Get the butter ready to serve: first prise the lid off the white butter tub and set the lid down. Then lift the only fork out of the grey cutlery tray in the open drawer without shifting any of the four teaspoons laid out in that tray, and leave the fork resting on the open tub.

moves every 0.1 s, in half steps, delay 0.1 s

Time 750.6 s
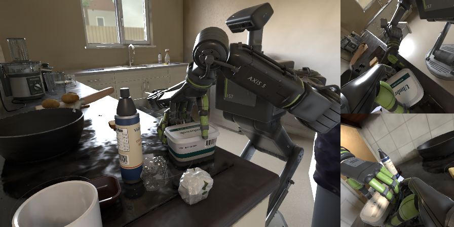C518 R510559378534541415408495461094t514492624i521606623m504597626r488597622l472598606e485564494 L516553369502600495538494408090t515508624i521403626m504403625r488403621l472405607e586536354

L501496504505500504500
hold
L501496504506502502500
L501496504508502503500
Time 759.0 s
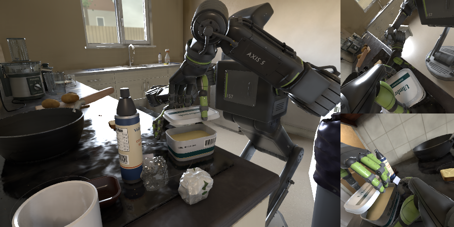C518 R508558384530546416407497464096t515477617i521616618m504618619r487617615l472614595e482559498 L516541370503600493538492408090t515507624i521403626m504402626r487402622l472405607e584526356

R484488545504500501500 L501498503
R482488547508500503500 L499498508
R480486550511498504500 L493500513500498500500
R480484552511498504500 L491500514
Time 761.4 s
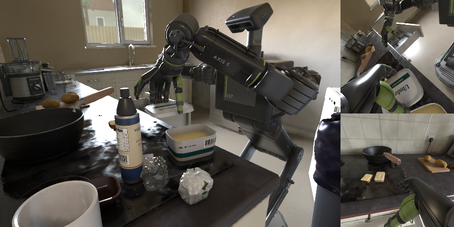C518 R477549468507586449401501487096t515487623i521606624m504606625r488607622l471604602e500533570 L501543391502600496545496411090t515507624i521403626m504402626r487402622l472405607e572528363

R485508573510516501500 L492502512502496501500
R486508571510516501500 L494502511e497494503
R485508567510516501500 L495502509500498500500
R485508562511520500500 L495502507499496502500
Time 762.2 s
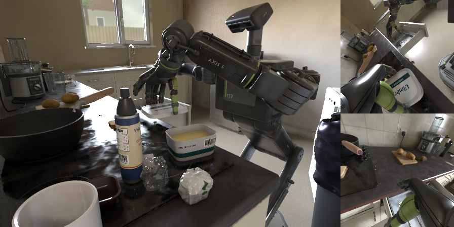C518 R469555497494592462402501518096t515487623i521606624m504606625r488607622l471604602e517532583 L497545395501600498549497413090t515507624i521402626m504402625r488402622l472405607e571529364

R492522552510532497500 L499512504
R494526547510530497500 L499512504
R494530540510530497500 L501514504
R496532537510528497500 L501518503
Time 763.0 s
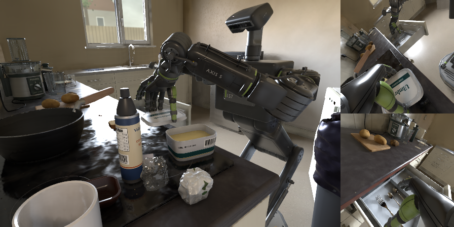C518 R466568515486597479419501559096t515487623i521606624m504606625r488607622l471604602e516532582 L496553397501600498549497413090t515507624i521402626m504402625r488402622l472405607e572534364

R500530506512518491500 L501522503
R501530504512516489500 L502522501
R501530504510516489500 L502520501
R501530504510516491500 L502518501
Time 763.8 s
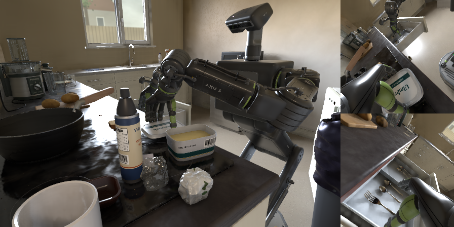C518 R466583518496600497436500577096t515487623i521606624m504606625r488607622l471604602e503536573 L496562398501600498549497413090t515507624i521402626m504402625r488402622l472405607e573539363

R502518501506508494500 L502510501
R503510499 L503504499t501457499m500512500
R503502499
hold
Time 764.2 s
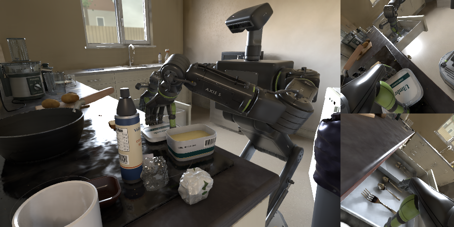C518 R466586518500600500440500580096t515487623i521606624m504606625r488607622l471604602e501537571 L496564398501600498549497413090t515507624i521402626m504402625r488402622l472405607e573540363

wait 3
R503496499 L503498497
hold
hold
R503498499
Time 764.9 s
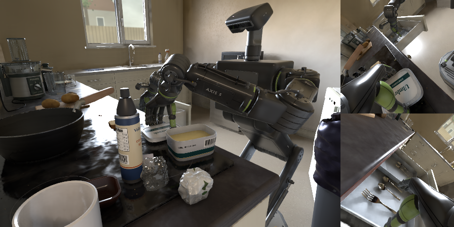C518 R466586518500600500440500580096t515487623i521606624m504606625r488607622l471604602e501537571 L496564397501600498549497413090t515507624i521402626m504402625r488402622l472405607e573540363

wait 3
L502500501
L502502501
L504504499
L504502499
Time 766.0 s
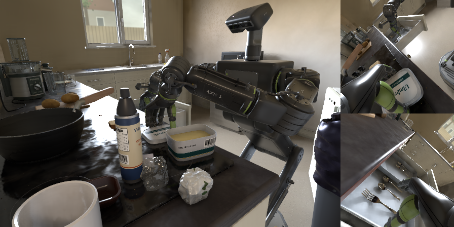C518 R466586518500600500440500580096t515487623i521606624m504606625r488607622l471604602e501537571 L496566398501600498549497413090t515507624i521402626m504402625r488402622l472405607e573541363

L503502499
L503498499
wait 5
Lt501470502i500516502m500509500r500504501
Lt500492502i500504501m500503500r500501500
Lt500501500i500499500m500499500r500499500l500499499
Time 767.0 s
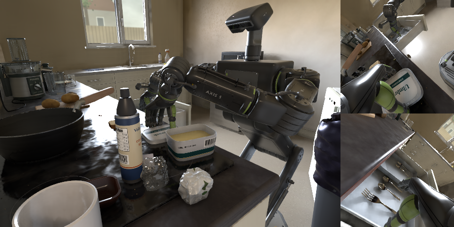C518 R466586518500600500440500580096t515487623i521606624m504606625r488607622l471604602e501537571 L496566398501600498549498413091t515508624i521402626m504402625r487402622l472405607e573541363

Lt500503500i500497500m500496500r500496500l500497499
Lt500503499i500495499m500493500l500494497
Lt500503499i500494498m500492500r500493500l500493497
Lm500493500l500493496
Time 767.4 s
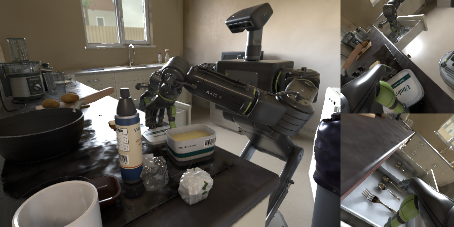C518 R466586518500600500440500580096t515487623i521606624m504606625r488607622l471604602e501537571 L496566398501600498549498413096t515512623i521398625m504395625r487397622l473402606e573541363

Lt500501500i500496499m500495500l499493496
hold
hold
Lt500499500m501500499
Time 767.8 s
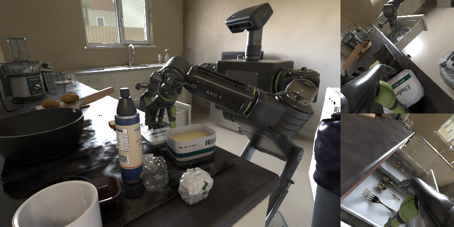C518 R466586518500600500440500580096t515487623i521606624m504606625r488607622l471604602e501537571 L496566398501600498549498413096t515513623i521395624m504391625r487393622l473399604e573541363

Lm501501499
Lm500502500
Lm500502500
hold
Lm500501500
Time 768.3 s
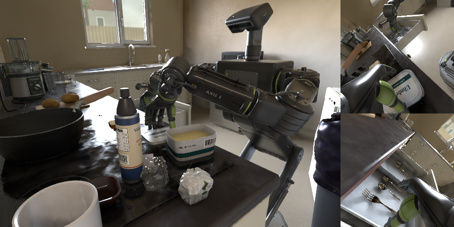C518 R466586518500600500440500580096t515487623i521606624m504606625r488607622l471604602e501537571 L496566398501600498549497413096t515512623i521394624m504393625r487393622l472398604e573541363

Rr500498500
Ri501500500m501500500r500475500l501490505
Ri502500500m502500500r501445484l504460505
Rr502441459l507438484
Rr502462446l506448456
Rr501489464l503475456
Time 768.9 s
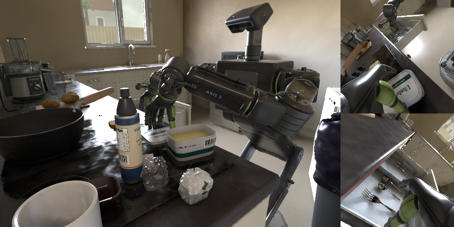C518 R466586518500600500440500580096t515488623i523606624m506606625r489545594l478550598e501537571 L496566398501600498549497413096t515512623i521394624m504393625r487393622l472398604e573541363

Rr501499484l500498475
Rr500500496l500501491
Rl500501497
Rt500512502i501483502m500488500l501500497 L502492501
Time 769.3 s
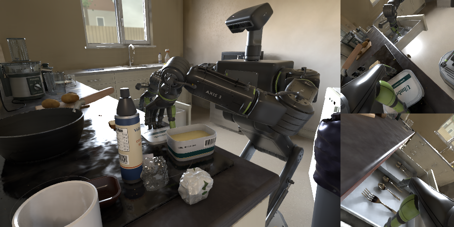C518 R466586518500600500440500580096t515487623i523606624m506606625r490541567l478539561e501537571 L496566398501600498549497413096t515512623i521394624m504393625r487393622l472398603e573541363

R503500499r500500499l501500499 L504482501
R502502501t500514501i500486501m500488500 L504470501
R502502501i500489500m500488500 L504464501
R502502501i500490500m500488500 L504462501
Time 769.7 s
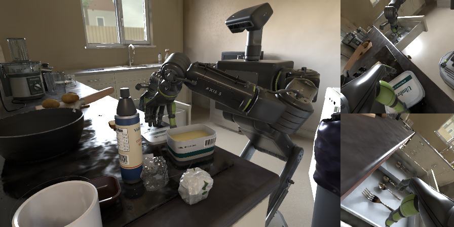C518 R466587518500600500440500580076t515500625i524589626m506593625r490541566l479539560e501537571 L496561398501600498549497413096t515512623i521394624m504393625r487393622l472398603e572538363

R503502499i500490500m500488500 L504458499
R503504499t500502498i500489500m501488500 L505450498
R503504499t500508500i500488500m501488500 L508444494
R502504501t500511500i500494500m500488500 L514442490
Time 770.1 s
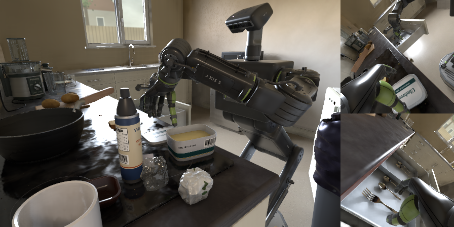C518 R466588518500600500440500580056t515505625i524575626m506577625r490541566l479539560e501537571 L496552398501600498549498413096t515512623i521394624m504393625r487393622l472397603e571533364

R502504501t500511500i500495500m500495500 L520442486
R502504501t500510500m500496500 L523452483
R502504501t500512500 L524468481502500501500
R502506501t500503499i500497499m500497499 L526480480506500502500
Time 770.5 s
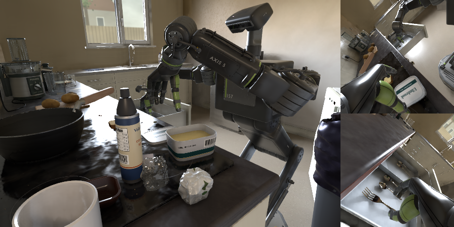C518 R465590519500600500440500580035t515518625i524568626m507569626r490541566l479539560e501538571 L500541395501600498549498413096t515512623i521394624m504393625r487393622l472397603e573528363

R502506501t500509498i499495498m500495498r500500498l500500498 L527484478507500505500e528500480
R503506499t500503499i500499499m500499499r500499500l500500499 L530488475506500506500
R503506499t500509499i500498500m500498500r500500499l500500499 L533486471507500505500
R503506499t501512498i499496500m499496499r500500497l501500498 L537488466507500505500
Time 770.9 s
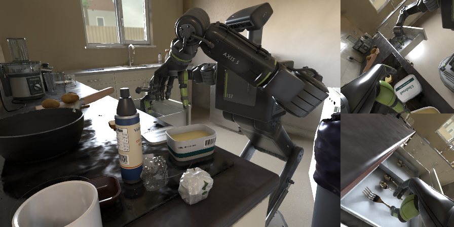C518 R465592519500600500440500580024t515526623i524565624m507565624r490540565l479539559e501538571 L506538390497600502549504413096t515512623i521394624m504393625r487393622l472397603e579529358

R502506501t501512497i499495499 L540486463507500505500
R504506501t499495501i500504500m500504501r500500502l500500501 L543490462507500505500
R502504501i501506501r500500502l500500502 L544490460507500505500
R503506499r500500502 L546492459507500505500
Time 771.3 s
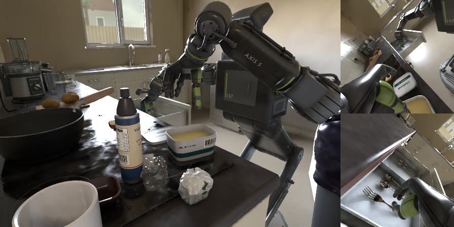C518 R465594519500600500440500580016t515533623i523564624m506564624r490540564l479539558e501538571 L514536382494599508549510413096t515512623i521394624m504393625r487393622l472397603e588532354

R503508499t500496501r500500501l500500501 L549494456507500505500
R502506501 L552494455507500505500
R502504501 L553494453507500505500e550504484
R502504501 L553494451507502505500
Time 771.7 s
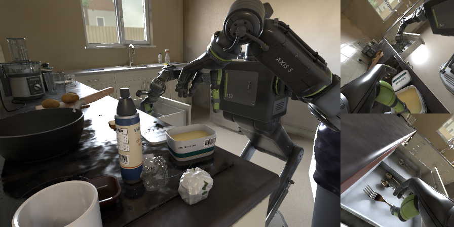C518 R465595519500600500440500580026t515526624i524567625m506568625r490540566l478539559e501538571 L524535372490599513548516414096t515512623i521394624m504393625r487393622l472397603e598534350

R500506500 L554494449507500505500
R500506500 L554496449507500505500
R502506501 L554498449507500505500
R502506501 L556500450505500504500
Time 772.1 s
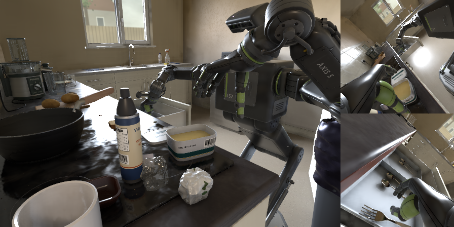C518 R465597519500600500440500580027t515526624i524567625m506568625r490540566l478539559e500539571 L535534361486597518547523415096t515512623i521394624m504393625r487393622l472397603e608536347

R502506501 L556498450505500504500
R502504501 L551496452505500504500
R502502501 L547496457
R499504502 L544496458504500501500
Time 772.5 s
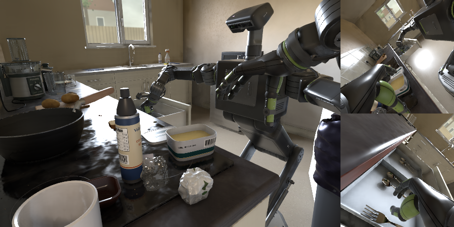C518 R465599519500600500440500580027t515526624i524567625m506568625r490540566l478539559e500539571 L546534351483596522547528416096t515512623i521394624m504393625r487393622l472397603e615537347

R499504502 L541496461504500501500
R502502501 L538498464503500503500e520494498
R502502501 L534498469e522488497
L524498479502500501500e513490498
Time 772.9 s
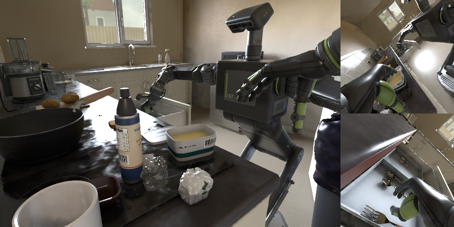C518 R465600519500600500440500580027t515526624i524567625m506568625r490540566l478539559e500539571 L555533342481595525546531417096t515512623i521394624m504393625r487393622l472397603e619536346

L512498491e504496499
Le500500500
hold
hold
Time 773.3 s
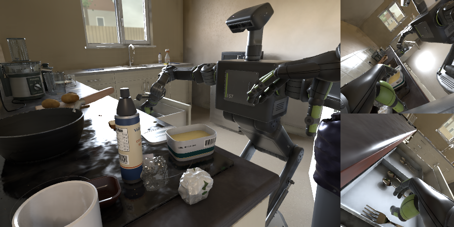C518 R465600519500600500440500580027t515526624i524567625m506568625r490540566l478539559e500539571 L557533340481595525546532417096t515512623i521394624m504393625r487393622l472397603e619535346

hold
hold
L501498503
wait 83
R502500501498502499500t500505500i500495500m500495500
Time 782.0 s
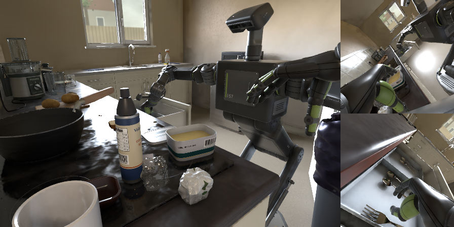C518 R465600519500600500440500580027t515526624i524567625m506568625r490540566l478539559e500539571 L557533340481595525546532417096t515512623i521394624m504393625r487393622l472396603e620535346

R506500500497502497500
R508500501493500495500t500505500i500495500m500495500
R510502501491500495500i500499500m500499500
R512502502491500495500t500499500i500499500m500499500
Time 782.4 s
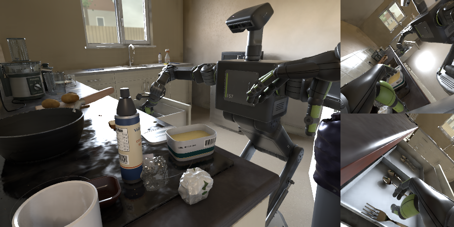C518 R467601519503600496441505581016t515531624i524562625m506562625r490540566l478539559e502538572 L557533340481595525546532417096t515512623i521394624m504393625r487393622l472396603e620535346

R513502500492500493500t500504499i500497499m500498499
R511500500492500493500t500501500i500499500m500499500
R509500499491500495500t500504499i500498499m500498499
R509502499491500495500t501509498i499496499m500496499r500500497l501501498
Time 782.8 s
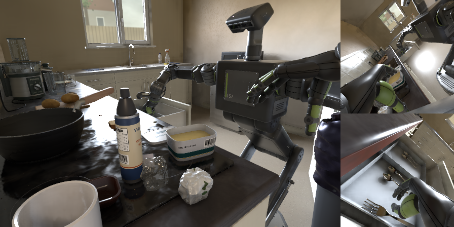C518 R469601518507599490441513580013t515533624i524560625m506561625r490540566l478539559e504537574 L557533340481595525546532417096t515512623i521394624m504393625r487393622l472396603e620535346

R511502500494500494500t500501500i499500500m500499500r500501500l501500500
R511502500494500494500t500503499i500499500m500499500r500500499l500500499
R511504500491500495500t499495501i501503501m500502501r500500502l500500501
R513504500491500495500t500496501l500500501
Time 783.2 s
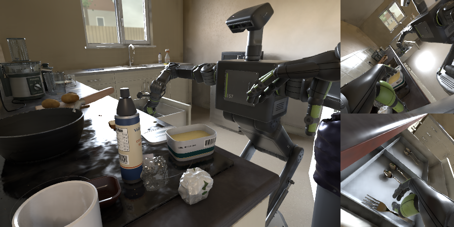C518 R471602518512598484442520579007t515537623i523559625m506559624r490540565l479539559e506535576 L557533340481595525546532417096t515512623i521394624m504393625r487393622l472396603e620535346

R513502500492500493500r500500501
R511502500492500493500t500498501
R509502499491500495500 L500500500
R509502499491500495500
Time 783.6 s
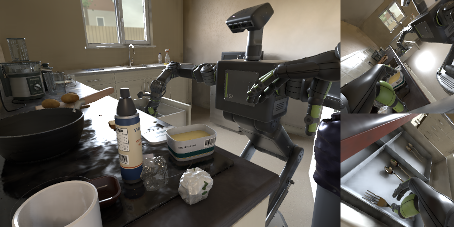C518 R474603517516596478443528578013t515533624i524561625m506561625r490540566l479539560e508534578 L557533340481595525546532417096t515512623i521394624m504393625r487393622l472396603e619535346

R509502499492500493500
R510502501492500493500
R510502501493500495500
R508500501495500496500
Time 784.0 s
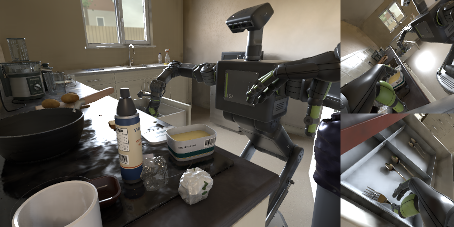C518 R476604517521594472445535576013t515533624i524561625m506561625r490540566l479539560e510533579 L557533340481595525546532417096t515512623i521394624m504393625r487393622l472396603e619535346

hold
R500498500498500499500
hold
hold
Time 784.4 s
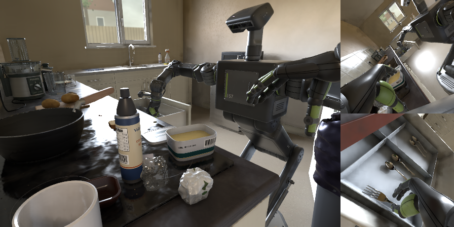C518 R476604517522593471445536575013t515533624i524561625m506561625r490540566l479539560e511532579 L557533340481595525546532417096t515512623i521394624m504393625r487393622l472396603e619535346

hold
hold
R500500500
hold
R501500503
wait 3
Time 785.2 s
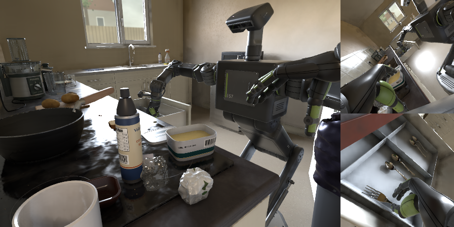C518 R476604517522593471445536575013t515533624i524561625m506561625r490540566l479539560e511532580 L557533340481595525546532417096t515512623i521394624m504393625r487393622l472396603e619535346

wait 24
R501500498
R501502496
R503504499
hold
R502502501
